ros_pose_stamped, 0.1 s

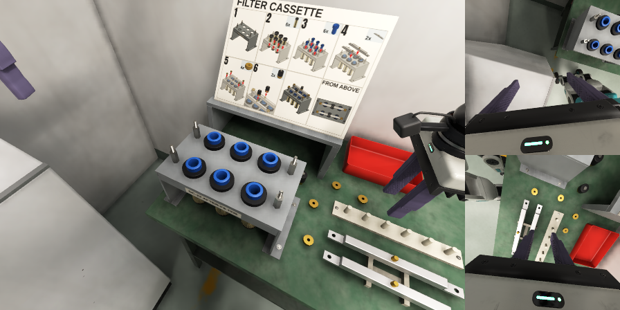R 377 -316 205, 0 -3 -100, 97 -24 1, 44. L 399 389 428, 0 0 -100, 0 -100 0, 128. Base. Head 3 49. Camera 148 4 593, 65 4 -76, 5 -100 0
right_pose: {position: {x: 0.3771, y: -0.3156, z: 0.2048}, orientation: {x: 0.786, y: 0.618, z: -0.010, w: 0.011}}
right_gripper: {position: 0.0444}
left_pose: {position: {x: 0.3992, y: 0.3889, z: 0.4275}, orientation: {x: 1.000, y: 0.000, z: 0.000, w: 0.001}}
left_gripper: {position: 0.1280}
base: {forward: 0.0000, left: 0.0000, turn_left: 0.000}
head: {pan: 0.054, tilt: 0.860}

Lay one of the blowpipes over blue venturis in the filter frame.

right_pose: {position: {x: 0.3442, y: -0.3505, z: 0.1754}, orientation: {x: 0.806, y: 0.590, z: -0.041, w: 0.032}}
left_pose: {position: {x: 0.3992, y: 0.3888, z: 0.4276}, orientation: {x: 1.000, y: 0.000, z: 0.000, w: 0.001}}
base: {forward: 0.0000, left: 0.0001, turn_left: 0.000}
head: {pan: 0.057, tilt: 0.861}
